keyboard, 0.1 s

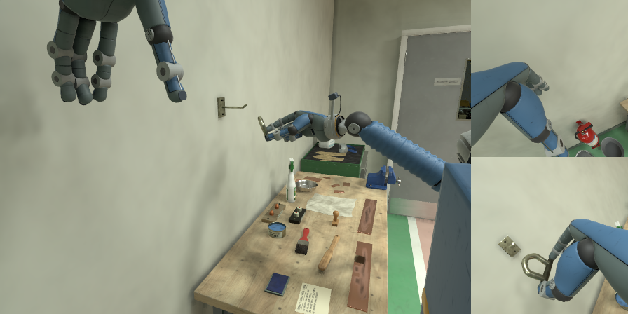R 127 217 1093, -95 32 6, 3 -10 99, 44, tips 26 26 198, 27 121 200, 11 72 101, -19 69 90. L -175 16 495, 0 100 0, 90 0 -44, 154, tips 26 17 196, 37 -167 199, 7 -168 200, -22 -168 194. Camera 772, -1 27 96, 100 4 0

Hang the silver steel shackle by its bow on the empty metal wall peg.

R> a6 r13 w3 k1 e2 j2 x15
